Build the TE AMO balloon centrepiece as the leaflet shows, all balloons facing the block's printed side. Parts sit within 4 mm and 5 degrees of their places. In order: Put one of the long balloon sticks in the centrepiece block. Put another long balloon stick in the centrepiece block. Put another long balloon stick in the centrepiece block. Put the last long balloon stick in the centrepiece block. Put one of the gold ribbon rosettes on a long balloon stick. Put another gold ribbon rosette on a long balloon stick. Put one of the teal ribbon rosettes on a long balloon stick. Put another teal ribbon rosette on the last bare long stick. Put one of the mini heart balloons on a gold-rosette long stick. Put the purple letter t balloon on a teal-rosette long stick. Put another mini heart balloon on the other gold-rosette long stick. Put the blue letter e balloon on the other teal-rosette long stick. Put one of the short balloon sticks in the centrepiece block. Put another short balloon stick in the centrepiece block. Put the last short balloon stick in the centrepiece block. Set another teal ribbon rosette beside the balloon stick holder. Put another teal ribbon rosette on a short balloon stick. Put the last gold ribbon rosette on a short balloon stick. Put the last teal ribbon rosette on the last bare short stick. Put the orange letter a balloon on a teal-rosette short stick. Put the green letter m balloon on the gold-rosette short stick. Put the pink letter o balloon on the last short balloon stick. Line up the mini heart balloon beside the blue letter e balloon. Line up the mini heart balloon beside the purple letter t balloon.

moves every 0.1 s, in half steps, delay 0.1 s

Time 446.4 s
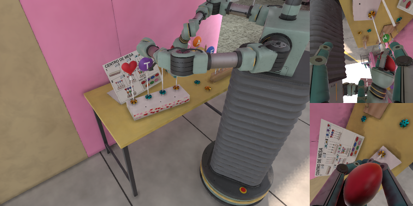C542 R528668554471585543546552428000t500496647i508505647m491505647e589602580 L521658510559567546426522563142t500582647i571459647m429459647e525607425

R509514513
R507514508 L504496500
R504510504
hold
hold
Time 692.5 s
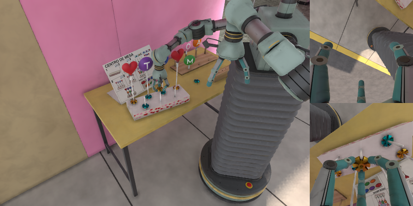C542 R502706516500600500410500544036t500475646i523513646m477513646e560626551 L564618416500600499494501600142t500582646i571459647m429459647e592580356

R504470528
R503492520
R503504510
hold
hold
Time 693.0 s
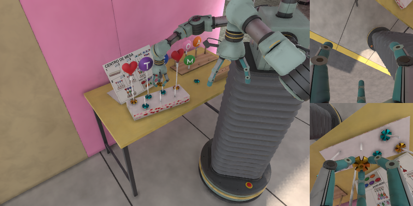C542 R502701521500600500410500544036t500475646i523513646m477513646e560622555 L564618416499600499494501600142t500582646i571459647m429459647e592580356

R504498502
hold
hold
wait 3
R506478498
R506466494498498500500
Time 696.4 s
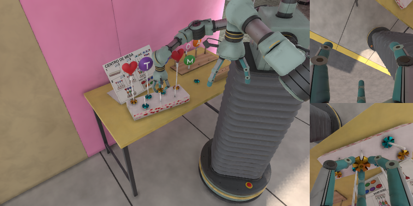C542 R502708515500600500410500544036t500475646i523513646m477513646e560627550 L564618416500600499494501600142t500582646i571459647m429459647e592580356

R502510502
R502508502500500500500
hold
hold
hold
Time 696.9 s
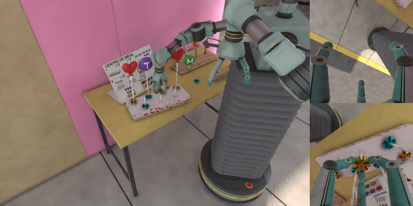C542 R502710515501600500410501543036t500475646i523513646m477513646e561629548 L564618416500600499494501600142t500582646i571459647m429459647e592580356

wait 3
R504512502
R504526502
R506538502500500502500
R506540502502500504500
R506540502505500510500
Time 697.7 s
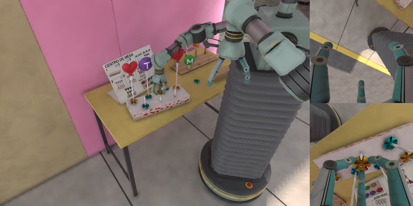C542 R502714515500600500410500544036t500475646i523513646m477513646e561631546 L564618416499600499494501600142t500582646i571459647m429459647e592580356

R506538502507500516500
R508536501509500519500
R508534499509500521500e503506508
R508534499507500518500e504508500
R506534500505500514500
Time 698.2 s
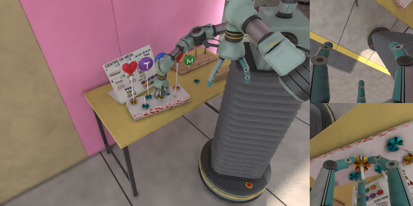C542 R502723515491599505410490543036t500475646i523513646m477513646e562635547 L564618416500600499494501600142t500582646i571459647m429459647e592580356

R504536500
R504538500
R502528502
R502516502500500502500
R502504502
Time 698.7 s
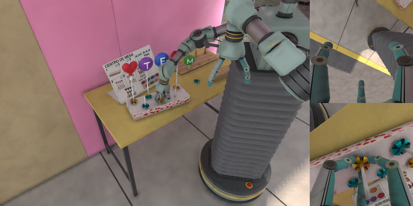C542 R502730515485599507411484543036t500475646i523513646m477513646e563639545 L564618416499600499494501600142t500582646i571459647m429459647e592580356

hold
hold
hold
Rt500503499i497498499m503498499
Rt500496500i502501500m498501500
Rt500489501i508504501m492504501
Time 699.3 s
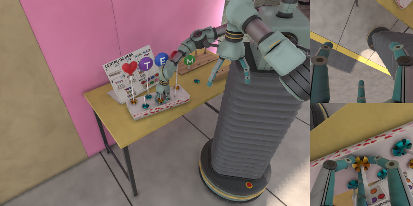C542 R502730515485599507411483543036t500475646i523513646m477513646e564639545 L564618416499600499494501600142t500582646i571459647m429459647e592580356

Rt500487501i510505501m490506501
Rt500486501i509505501m491505501
Rt500487501i505503500m495503500
Rt500488501m498501500
hold
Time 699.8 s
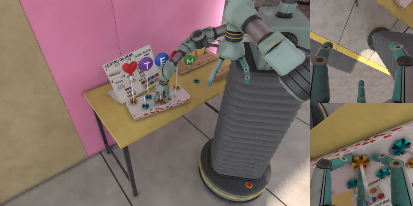C542 R502730515485599507411483543058t500465645i533519647m467519647e563639545 L564618416499600499494501600142t500582646i571459647m429459647e592580356

R506492502t500491502
R508474499
R508448499
R510420497t500501500
R514402497t500505499
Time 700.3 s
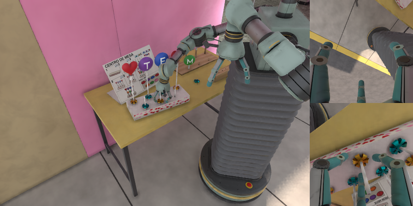C542 R502726514485599507411483543065t500455647i533519646m467519647e563636547 L564618416500600499494501600142t500582646i571459647m429459647e592580356

R516392497t500506499
R532396498e488418537
R560406500498504498500e493414547
R593424508498506496500
R615442519498510494500
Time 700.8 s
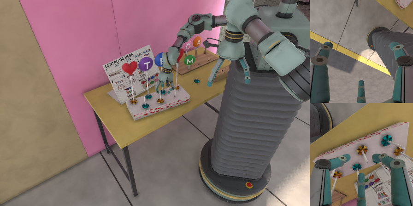C542 R511705514484599507412483544061t500461646i533519646m467519647e560616560 L564618416500600499494501600142t500582646i571459647m429459647e592580356

R628462534498512494500
R629480548498512494500
R624498564495512492500
R615514577495512492500
R606526585495514492500
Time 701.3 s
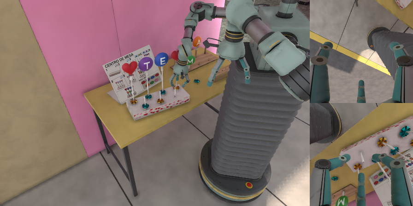C542 R533701521488599506415487551061t500461646i533519646m467519647e564608573 L564618416499600499494501600142t500582646i571459647m429459647e592580356

R596536590496514494500
R588544594496512494500
R581550599496512494500
R573554601498512494500t500499500i501501500m499501500
R567556604498512494500
